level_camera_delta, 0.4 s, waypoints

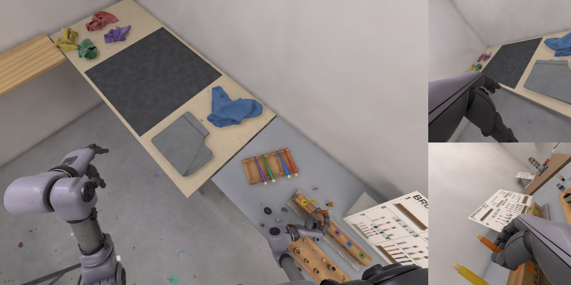R 455 796 4, 58 0 81, 81 -4 -58, 11, tips 16 34 124, 22 61 126, 5 60 125, -11 38 58, -28 40 51. L -368 563 142, 0 100 0, 23 0 -97, 96, tips 15 12 123, 26 -105 124, 5 -106 125, -16 -106 122, -40 -102 103. Base. Head -14 68. Camera 1685, 0 93 38, 100 0 0

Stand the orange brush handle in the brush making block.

R500500500500500502510t499494500i500506500m500506500r500500502l500499502 L500501501 B500500500
